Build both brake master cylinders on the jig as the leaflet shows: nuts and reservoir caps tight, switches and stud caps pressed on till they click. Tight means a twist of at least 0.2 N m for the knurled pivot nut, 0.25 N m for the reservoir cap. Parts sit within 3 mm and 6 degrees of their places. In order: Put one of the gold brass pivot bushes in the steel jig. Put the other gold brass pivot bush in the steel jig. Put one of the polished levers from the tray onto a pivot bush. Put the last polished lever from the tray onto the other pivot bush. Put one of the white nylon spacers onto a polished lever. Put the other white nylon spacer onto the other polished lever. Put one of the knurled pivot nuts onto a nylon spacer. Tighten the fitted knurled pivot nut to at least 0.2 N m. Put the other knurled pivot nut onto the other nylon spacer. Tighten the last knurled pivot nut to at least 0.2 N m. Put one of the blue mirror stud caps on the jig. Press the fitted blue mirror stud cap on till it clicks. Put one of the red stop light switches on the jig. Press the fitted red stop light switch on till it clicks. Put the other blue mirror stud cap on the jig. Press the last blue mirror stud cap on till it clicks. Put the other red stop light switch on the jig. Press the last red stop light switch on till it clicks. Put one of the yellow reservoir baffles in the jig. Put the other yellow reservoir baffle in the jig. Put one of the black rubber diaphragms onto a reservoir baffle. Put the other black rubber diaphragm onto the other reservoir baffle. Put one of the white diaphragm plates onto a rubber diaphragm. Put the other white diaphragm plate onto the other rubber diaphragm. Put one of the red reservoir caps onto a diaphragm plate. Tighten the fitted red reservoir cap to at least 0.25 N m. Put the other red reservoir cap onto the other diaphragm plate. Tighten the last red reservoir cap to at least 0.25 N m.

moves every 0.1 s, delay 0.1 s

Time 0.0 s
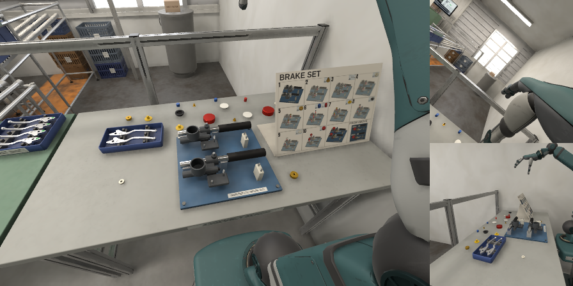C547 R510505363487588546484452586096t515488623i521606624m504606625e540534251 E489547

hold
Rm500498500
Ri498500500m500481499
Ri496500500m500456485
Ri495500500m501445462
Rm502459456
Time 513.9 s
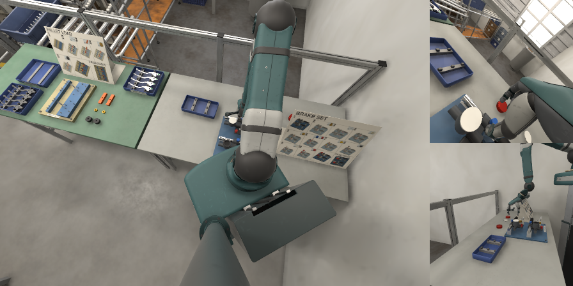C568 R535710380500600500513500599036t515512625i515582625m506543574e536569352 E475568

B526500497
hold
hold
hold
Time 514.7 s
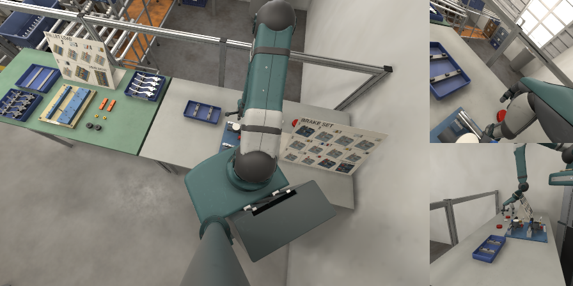C568 R535710380500600500513500599036t515512625i515582625m506543574e535569355 E475568

hold
hold
R502500501t500499500i500501500
R511501501499503500500
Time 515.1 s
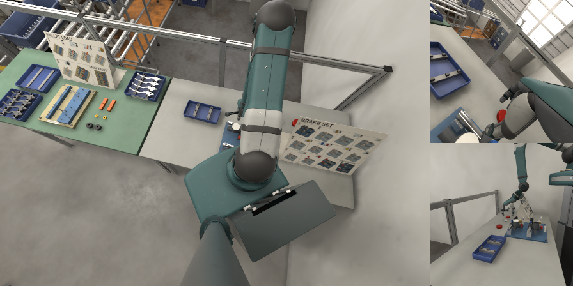C568 R536710381500600500513500599037t515511625i515582625m506543574e536569355 E475568

R523501501498507501500
R537503501497511501500t500499500
R546504502498513501500
R551506503498513500500
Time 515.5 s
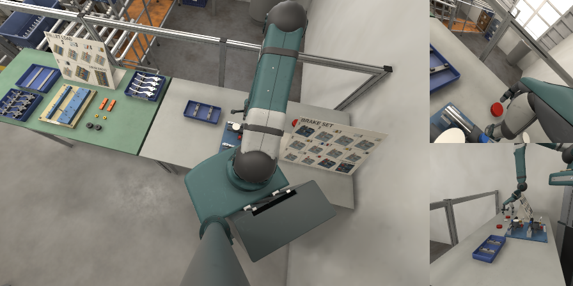C568 R551712382498600497529504596038t515510625i515583625m506543574e545570353 E475568

R552507503498512500500
R551510504498512500500
R550513506498511501500
R550516507499510500500
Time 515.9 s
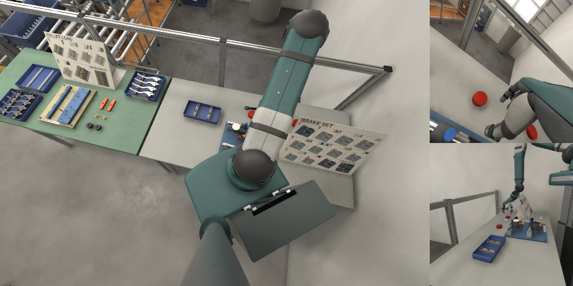C568 R569716384496600494543507590038t515510625i515583625m506543574e558574351 E475568

R549518507500509499500
R549520505501509499500
R550520503502509498500
R550519501503509497500
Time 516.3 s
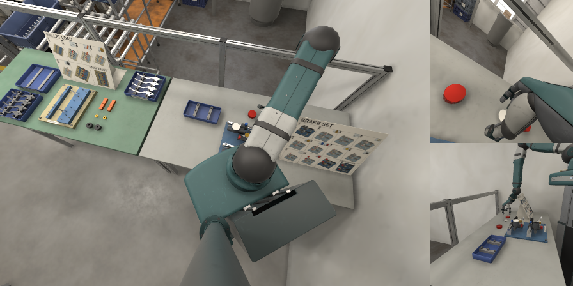C568 R592725386497600496556505583038t515510625i515583625m506543574e570583349 E475568

R549518501504508497500
R543515500504507497500
R535513499503506497500
R523512499502504498500
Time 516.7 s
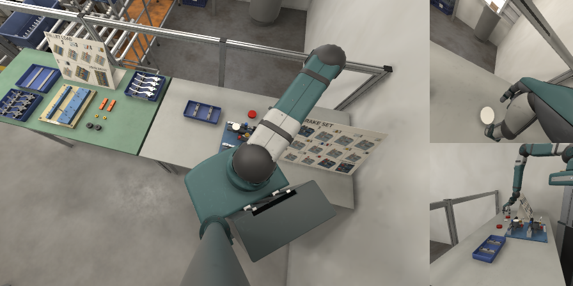C568 R607731387500600500564500577038t515510625i515583625m506543574e578593346 E475568

R512511499
R505508499
R502506499501500499500
R501503499
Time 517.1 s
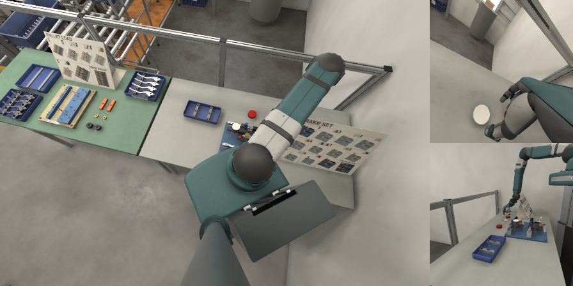C568 R611735387501600502565498576038t515510625i515583625m506543574e580597345 E475568

R500502499
hold
R500500500
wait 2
R496509505500498500500
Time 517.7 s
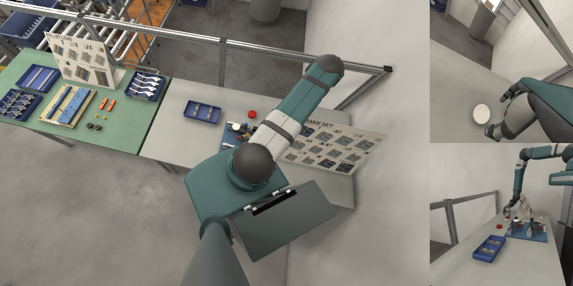C568 R611735387501600502565498576038t515510625i515583625m506543574e580598345 E475568

R492519510500497500500
R493522508
R497520503
R499516500
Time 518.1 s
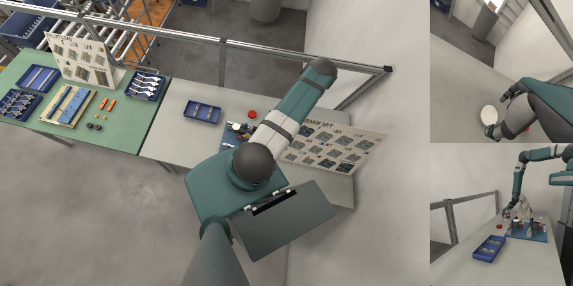C568 R608743389501600501563498578038t515510625i515583625m506543574e579606347 E475568

R499511500
R499506501
R500503500
R500502499
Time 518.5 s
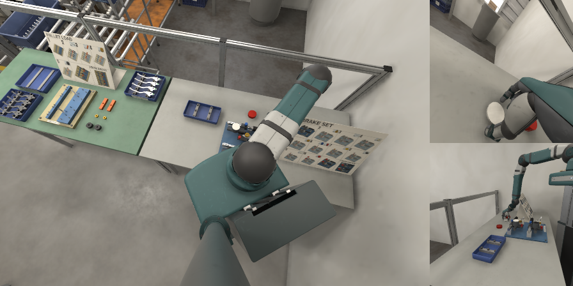C568 R608747390501600502563498578038t515510625i515583625m506543574e579609348 E475568

hold
hold
R500500501t500505500i500495500
hold
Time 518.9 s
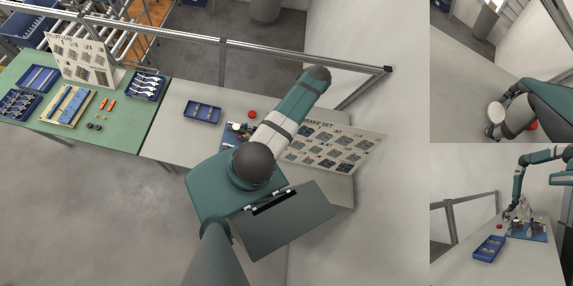C568 R608747390501600502563498578037t515511625i515582625m506543574e579609348 E475568

Ri500495500
Rt500504500i500495500
Ri500495500
Rt500504500i500495500
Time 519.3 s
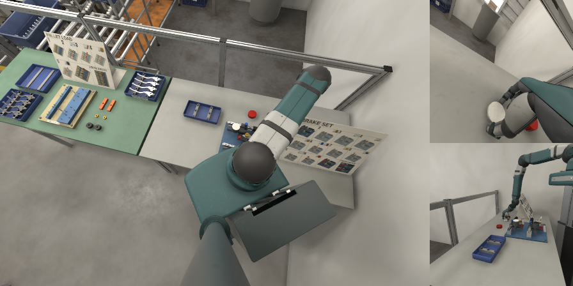C568 R608747390501600502563498578028t515516625i515575625m506543574e579609348 E475568

Rt500504500i500495500
Rt500501500i500499500
Rt500505499i501495499m500500499
Rm500500497
Rt500506499i500494499
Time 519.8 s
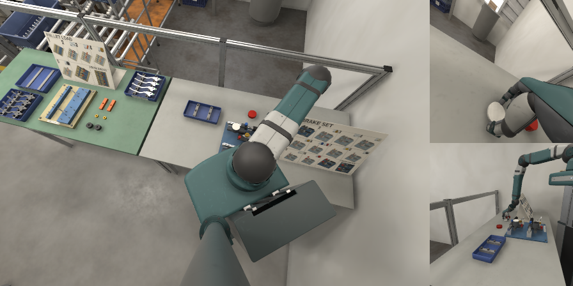C568 R608747390501600502563498578026t515517625i515573625m506543573e579609348 E475568

Ri500495499m500500497
Rm500500497
Rm500500497
hold
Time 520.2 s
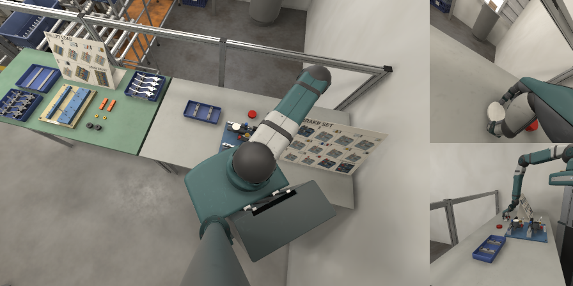C568 R608747390501600502563498578026t515517624i515573625m506543569e579609348 E475568

R500498500
R500490499
R497480498
R484475493500498500500
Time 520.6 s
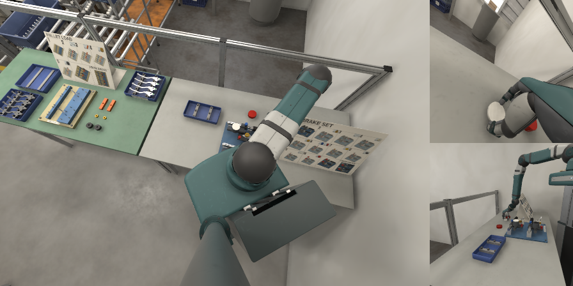C568 R608743389501600502563498578026t515517624i515573625m506543568e579605348 E475568

R470475488499496500500
R463474486499495501500
R461473487498495501500
R460473487497494502500
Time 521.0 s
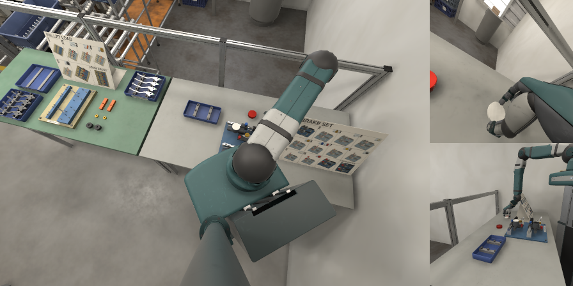C568 R596733384501600501559498581026t515518624i515573625m506543568e574592349 E475568

R460474487497494502500
R459474490498493501500
R458475493499492501500
R457474494500492500500
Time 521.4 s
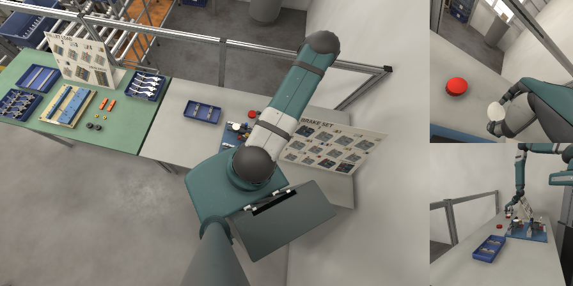C568 R579722379500600498550502587026t515518624i515573625m506543568e565579350 E475568

R457474494501491500500
R463479493501492500500
R472485493501494500500
R484492495
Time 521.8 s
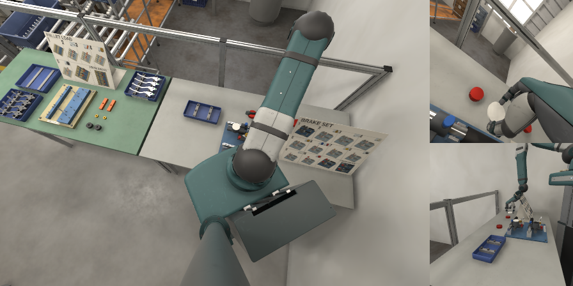C568 R563711376501600500539500592026t515518624i515573625m506543568e556570350 E475568

hold
hold
hold
hold
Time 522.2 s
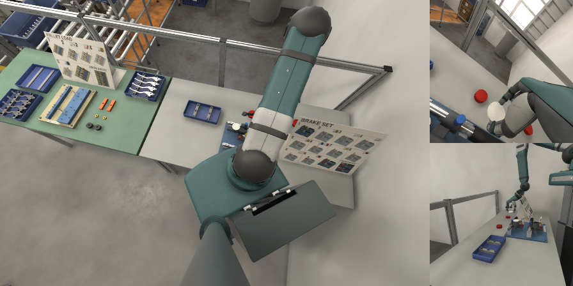C568 R561711375500600500538500592026t515518624i515573625m506543568e554570350 E475568

hold
B491500495
B477500487
R501499498 B462501479
R502498496 B451501473
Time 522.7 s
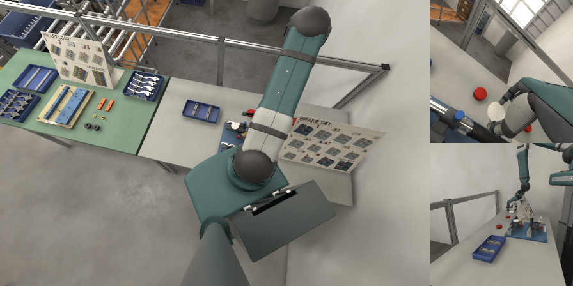C568 R561711375500600500538500592026t515518624i515573625m506543568e555570349 E475568

B445501470
B445501470
B451501472
B463501479
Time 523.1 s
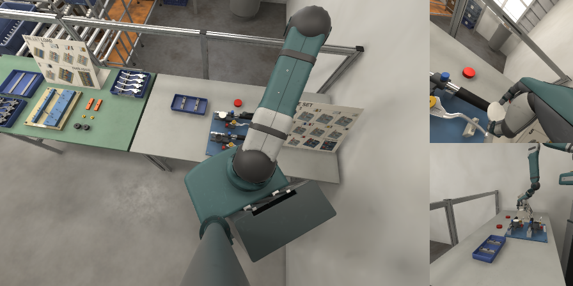C568 R561710376500600500538500592026t515518624i515573625m506543568e554570351 E475568

B478500488
R498501503
hold
hold
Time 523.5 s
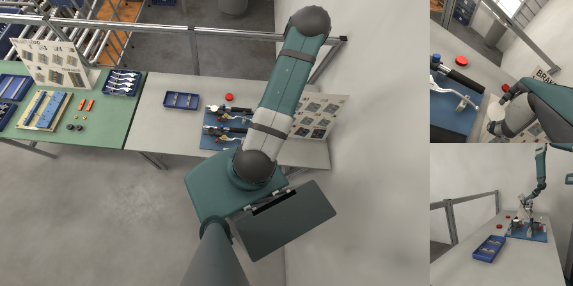C568 R561711376500600500538500592026t515518624i515573625m506543568e554570351 E475568

hold
hold
hold
hold
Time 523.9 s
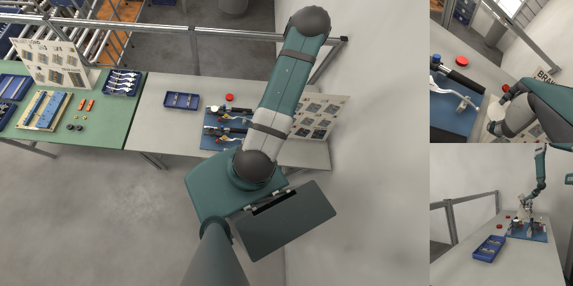C568 R561711376500600500538500592026t515518624i515573625m506543568e554570351 E475568

R500500500
hold
hold
R488497502499497500500
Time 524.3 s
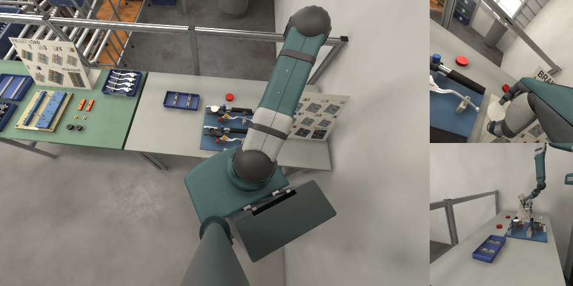C568 R561711375500600500538500592026t515518624i515573625m506543568e554570350 E475568

R476494503498493501500
R462489505496490501500
R453486506493487502500
R448484507491485502500
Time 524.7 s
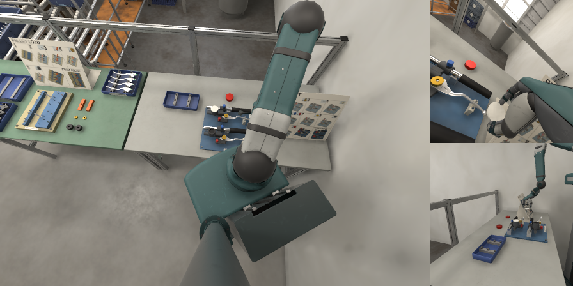C568 R547707377499600494525506597026t515518624i515573625m506543568e544564350 E475568

R446483507490485502500
R445484505491485502500
R444485500491485501500
R444491493494485501500
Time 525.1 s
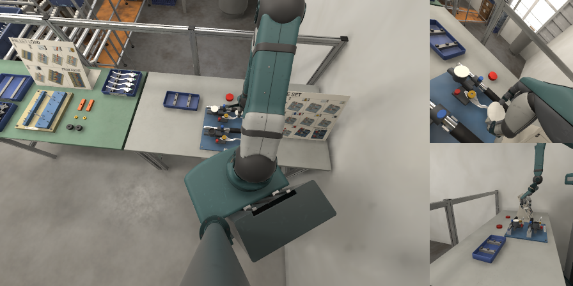C568 R528701378499598482505518598026t515518624i515573625m506543568e528556346 E475568

R446498486497485500500
R450508477501485501500
R456517470505486501500
R462523466509487503500
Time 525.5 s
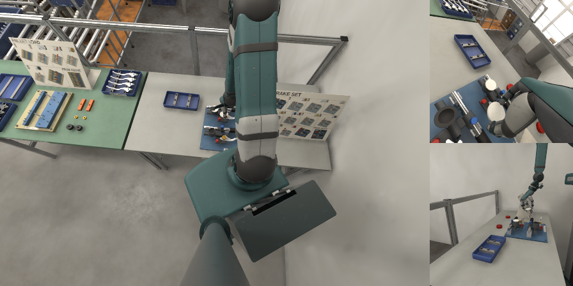C568 R508701371504598480484520597026t515518624i515573625m506543568e514557346 E475568

R468524466512489504500
R478520472512492504500
R486515480511494504500
R493514489508497503500
